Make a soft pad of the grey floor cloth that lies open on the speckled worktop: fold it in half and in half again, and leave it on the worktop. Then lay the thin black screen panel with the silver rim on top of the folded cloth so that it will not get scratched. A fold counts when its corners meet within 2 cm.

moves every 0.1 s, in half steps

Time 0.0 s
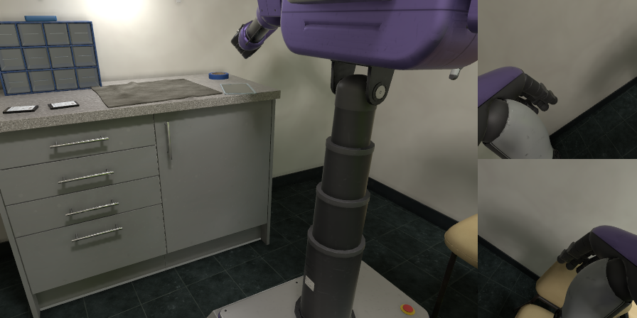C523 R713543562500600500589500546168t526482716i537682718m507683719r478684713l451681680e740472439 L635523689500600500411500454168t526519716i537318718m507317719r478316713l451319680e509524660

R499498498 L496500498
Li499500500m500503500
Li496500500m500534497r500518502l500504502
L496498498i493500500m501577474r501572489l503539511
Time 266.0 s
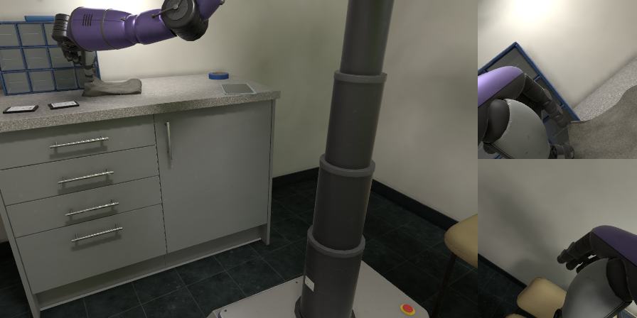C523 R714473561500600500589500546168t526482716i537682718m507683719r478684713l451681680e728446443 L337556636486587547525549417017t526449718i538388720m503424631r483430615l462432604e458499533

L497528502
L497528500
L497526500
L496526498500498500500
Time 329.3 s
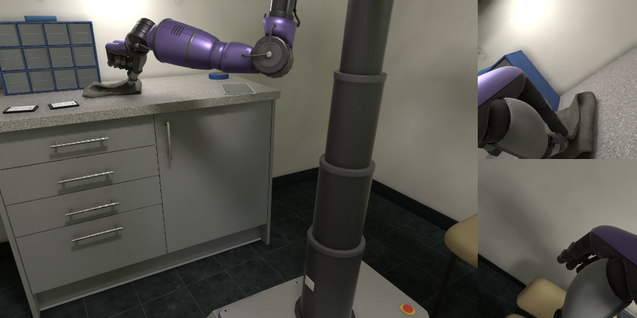C523 R714473560500600500589500546168t526482716i537682718m507683719r478684713l451681680e728446443 L387560619472588538551547428000t521429717i530410720m511421609r482425598l461427589e527527521

Lt507495497i499499499m500501510r500501503l500500505e526504510
Lt506515500i499491498m500502512r500503510l502504511
Lt507520501i497479500l501503507
Lt506521502i497477500m500500504l501501504
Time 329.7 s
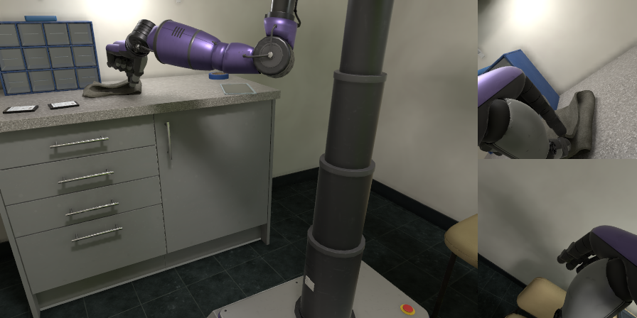C523 R714473560500600500589500546168t526481716i537682718m507683719r478684713l451681680e728446443 L387561619473588538552547428003t526441717i528401718m511423622r482428607l462430599e527527522

Lt501510501i498485501m500500504r500500504l500500503
Lt500502500i499496500m500500504
Lt500498500i500502500m499500504r500500504l501500503
Lm499500504r500500504l501500502
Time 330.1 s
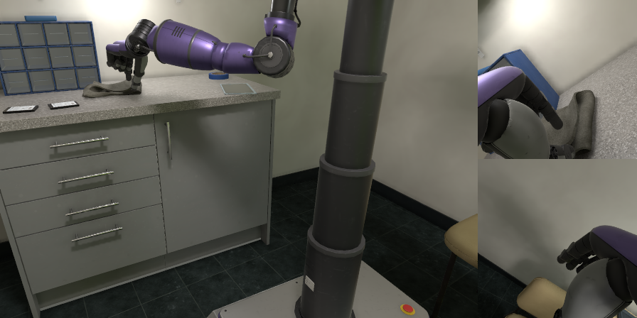C523 R714473560500600500589500546168t526482716i537682718m507683719r478684713l451681680e728446443 L387561619473588538552547428019t527450718i526386719m511424626r482428611l462430602e527527522

Lt500499500l501501502
Lm500500503r500501502
Lr500501502l501501501
L499502493r500501501e527506509
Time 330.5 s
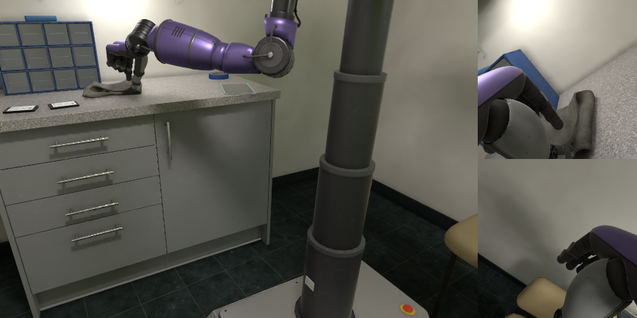C523 R714473560500600500589500546168t526482716i537682718m507683719r478684713l451681680e728446443 L387561619473588538552547428018t527449718i527387719m511424629r483429615l463431604e527527522

L505502486e535508516
L508502481e541506517
L508502478e542506518
L506490478500496497500e541508534
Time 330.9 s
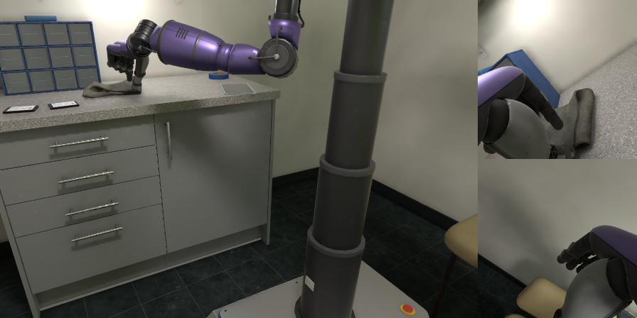C523 R714473560500600500589500546168t526482716i537682718m507683719r478684713l451681680e728446443 L389561615472588538552547429017t527449718i527387719m511424630r483430615l463432604e531528525

L501472479501490492500e541512559
L491458482499482486500e532512587
L480456488497476480500m499500500e517510603
L468462495496472478500e499506597
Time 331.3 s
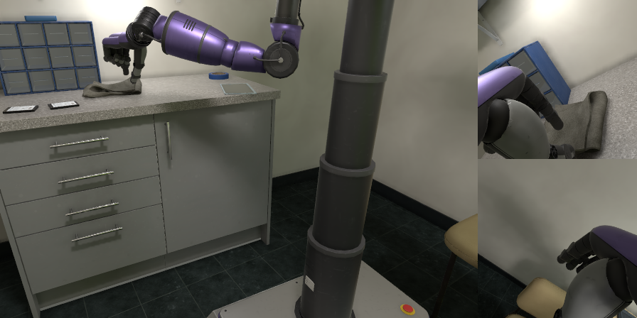C523 R714473560500600500589500546168t526482716i537682718m507683719r478684713l451681680e728446443 L388552612476590536567542439017t527449718i527387719m511424630r483430615l463432604e534530540

L457470500496470478500i501500500e486502567
L454476506497470480500m499500500e480498559
L453476508498472481500e478496573
L453478508497472482500m499500500
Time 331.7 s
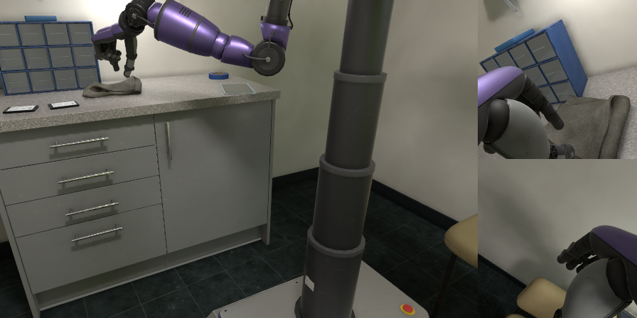C523 R714473560500600500589500546168t526482716i537682718m507683719r478684713l451681680e728446443 L379547612485593532585529456017t527449718i528387719m510424630r483430615l463432604e525530554

L452480510497470482500m499500500
L451484512497470482500i501500500
L453492514497470482500m498500500e474484568
L452498517497472482500i501500500e473486541
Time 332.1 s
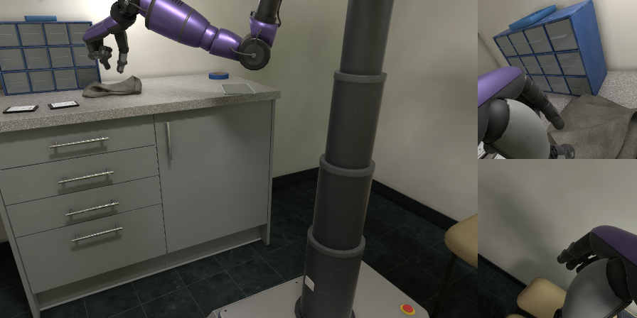C523 R714473560500600500589500546168t526482716i537682718m507683719r478684713l451681680e728446443 L371545615492595530595516474017t527449718i529388719m509424630r483430615l463432604e514526569

L455502520497472482500i501500500m498500500e471488525
L455506520497470482500i502499500m498500500e471490518
L455510520498470484500m498500500e468490514
L456512521498472484500i501499500m498500500e467488513
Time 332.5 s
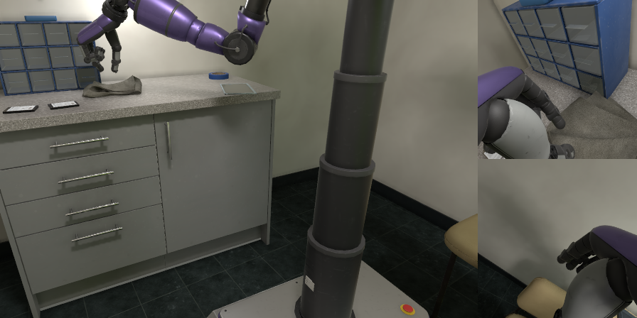C523 R714473560500600500589500546168t526482716i537682718m507683719r478684713l451681680e728447443 L363547619501596529600500496017t527449718i532388719m507424630r483430615l463432604e501522573

L456510521498472484500e463484511
L455512520498472484500i501499500m498500500e459482509
L455514520498472484500e458480507
L458516517499474486500i501499500m498500500e460480503
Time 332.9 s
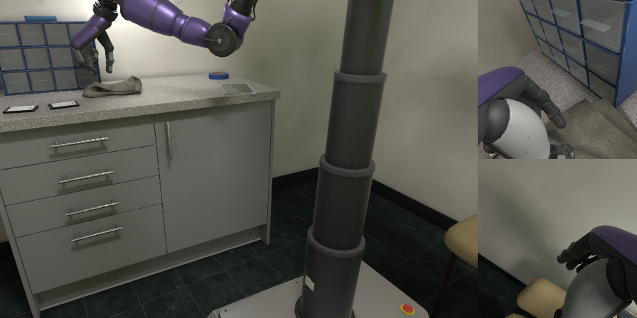C523 R714473560500600500589500546168t526482716i537682718m507683719r478684713l451681680e728447443 L353550624510595530596483520017t527449718i534388719m505423630r483430615l463432604e487516574

L462518517499476488500e465482497
L468524514499480488500i501499500m498501500e470486490
L469530512498482491500m498501500e475488487
L473532508499486493500m498500500e482494481
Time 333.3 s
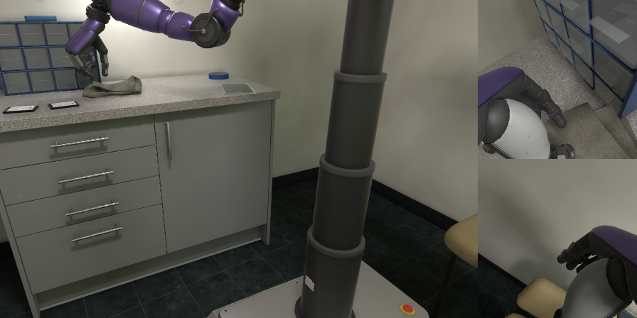C523 R714473560500600500589500546168t526482716i537682718m507683719r478684713l451681680e728446443 L348555628515594531591474533017t527449718i536389719m504424630r483430616l463432604e475509572

L478532507500488497500e489498476
L487524503500494500500e502506480
L494508499501498502500
L497500500
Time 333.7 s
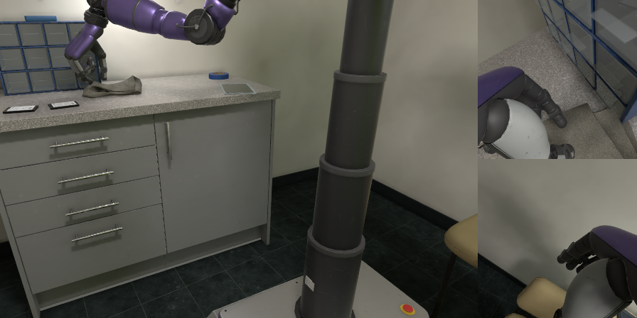C523 R714473560500600500589500546168t526481716i537682718m507683719r478684713l451681680e728446443 L345560629516593532588472538017t527449718i537388719m503424630r483430616l463432604e470507569

hold
hold
hold
hold
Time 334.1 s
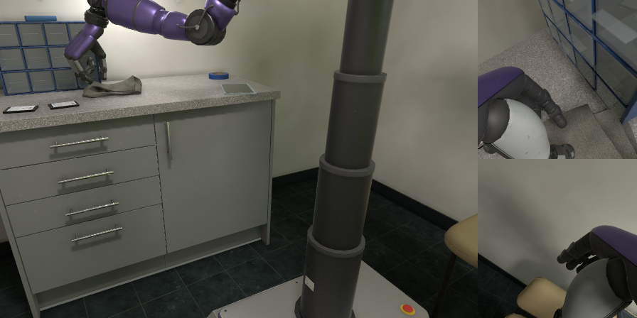C523 R714473560500600500589500546168t526482716i537682718m507683719r478684713l451681680e728446443 L345560629515593532588472538017t527449718i537388719m503424630r483430616l463432604e470507568

hold
hold
hold
hold
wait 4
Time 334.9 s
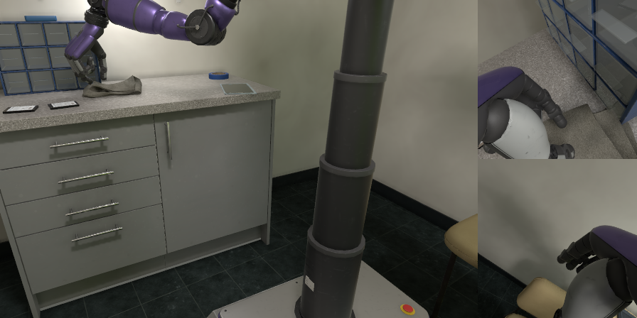C523 R714473560500600500589500546168t526482716i537682718m507683719r478684713l451681680e728446443 L345560629515593532588472538017t527449718i537388719m503424630r483430616l463432604e470507568

hold
hold
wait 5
L488510497504500489500t500495500i498500500e487492490
L478518494510500480500i498504500e459474476
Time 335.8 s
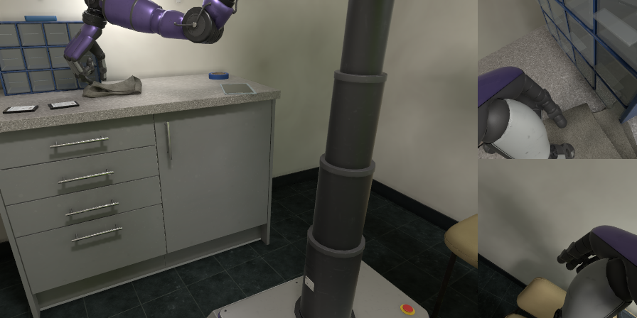C523 R715473561500600500589500546168t526482716i537682718m507683719r478684713l451681680e728446443 L344561629520592534586467538014t527447718i536389719m503424630r483430616l463432604e468506567

L473522491512500476500t499495500e451468472
L475520491510500480500t499496500i499505500e461472472
L485514494507500489500t500498499i499497499e483488475
L492508496503498498500t501487497i500508497m500499497r500499497l500499497e504506479
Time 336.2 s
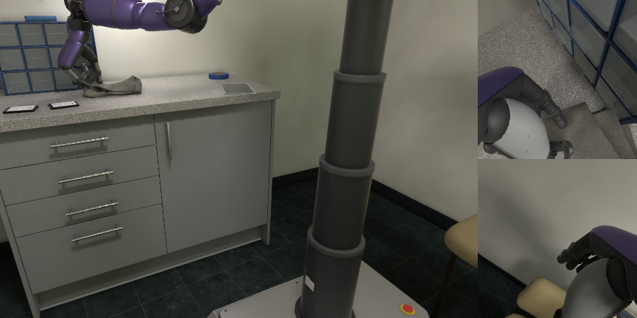C523 R714473560500600500589500546168t526481716i537682718m507683719r478684713l451681680e728446443 L342565629533585540581453534009t526441717i536390719m503424630r483430615l463432604e455496562

L495508494t500499500i497503500m502499501r500500501l501500500e515516481
L496512495i496502501m503500501r500500501l500500501e518520481
Li495502502m503500502
Lt501489498i497505498m503500498r500500498l500500499
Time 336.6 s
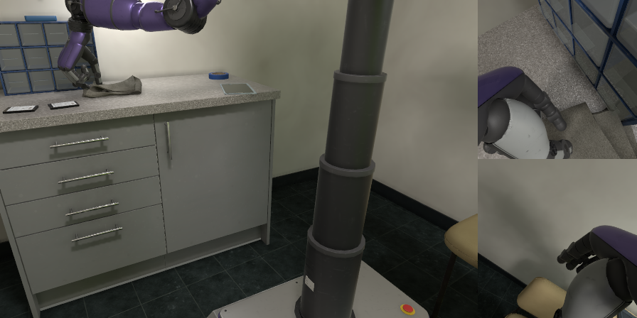C523 R714473560500600500589500546168t526481716i537682718m507683719r478684713l451681680e728446443 L341566628532586540581454535005t526440717i532394720m507424629r483429616l462431604e454496559

Lt500501500i497500500m502500501r500501500l501500500
L498502497i500499501m500500501r500500501
Li499498502r500500501
Li498499501m500499500
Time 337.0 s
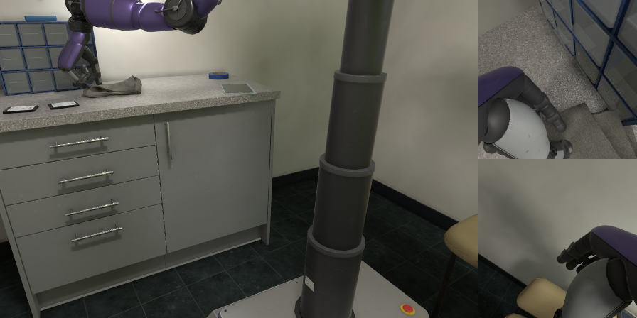C523 R714473560500600500589500546168t526481716i537682718m507683719r478684713l451681680e728446443 L342566628531586540581454535005t526441717i531395720m507424630r483430616l463432604e454496559

Li496499500
Lm501500500
Li496499500
L499504498i495499500
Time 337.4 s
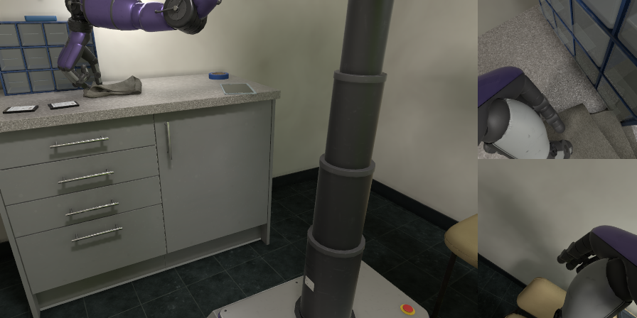C523 R714473560500600500589500546168t526481716i537682718m507683719r478684713l451681680e728446443 L342566628531586540581454535005t526441717i528396720m509424630r483430616l463432604e454496559

Li495498500m501500500
hold
hold
L498504494500500497500m501500500e513512490
L500504490e510510480
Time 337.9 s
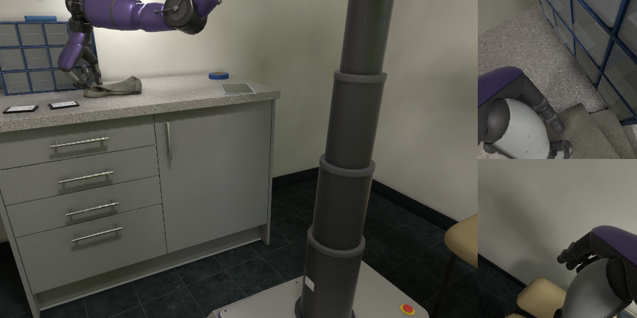C523 R714473560500600500589500546168t526481716i537682718m507683719r478684713l451681680e728446443 L342566628532586540581453535005t526441717i527396720m510424630r483430616l463432604e454496558

L500504487e510512474
L503502488e514516472
L505502486i496497499e514516472
L505504486e514514472
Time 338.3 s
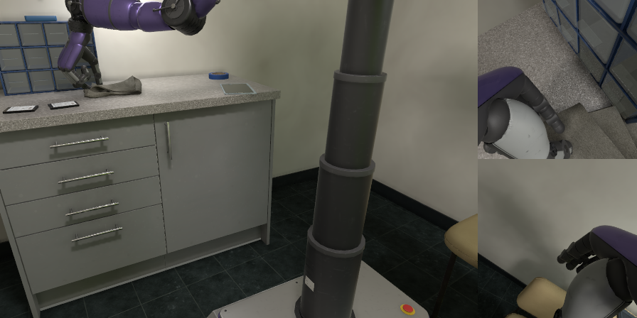C523 R714473560500600500589500546168t526481716i537682718m507683719r478684713l451681680e728446443 L343566625531586540581454536005t526441717i527396719m511424630r483430616l463432604e454496553

L503502488i496496500e512512473
L501502489e510512474
L500502490e512512480
L501502492
